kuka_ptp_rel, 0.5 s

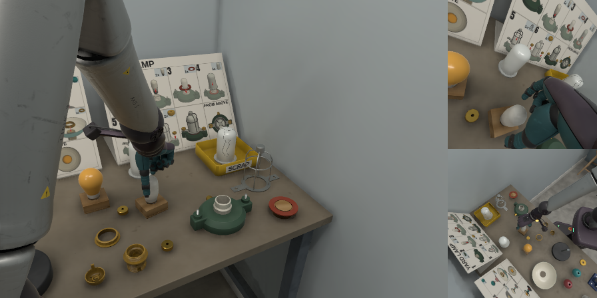R joints 3 24 21 117 22 4 -38, 500 164 89, 0 0 -100, 87 50 0, 50, tips 15 1 125, 16 87 126, 6 44 74, -10 40 66, -21 39 59. Torso joints 587. Camera 6 -278 558, 77 39 -50, 48 -87 6

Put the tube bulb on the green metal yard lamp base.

PTP_REL {A1 0.63, A2 0.65, A3 0.64, A4 0.24, A5 -0.13, A6 -0.81, A7 -0.28}
GRIP(37.8)
SET_thumb({thumb_x 0.1, thumb_y 5.1, thumb_z 0.3})
SET_index({index_x 0.0, index_y -3.1, index_z 0.1})
SET_ring({ring_x 0.0, ring_y -0.1, ring_z -1.2})
